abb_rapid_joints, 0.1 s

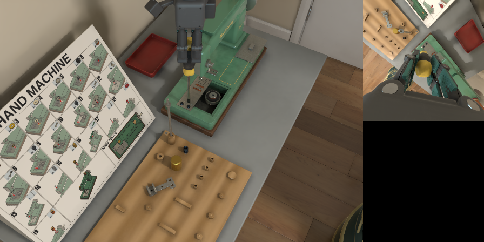R joints 126 5 45 66 142 75 21, 891 33 257, 0 1 -100, 29 -96 -1, 28. Torso joints 530. Base. Camera 727 605 840, 17 -54 -82, -96 -29 -1
MoveAbsJ [125.8,5.3,44.7,65.6,141.7,75.3,21.5], vmax, fine, tool0;
g_MoveTo 28.2;
Set_torso [530.4];
Set_base [0.0,0.0,0.0];

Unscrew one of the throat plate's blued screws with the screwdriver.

MoveAbsJ [126.7,4.1,42.1,65.4,144.4,74.5,35.8], vmax, fine, tool0;
g_MoveTo 0.0;
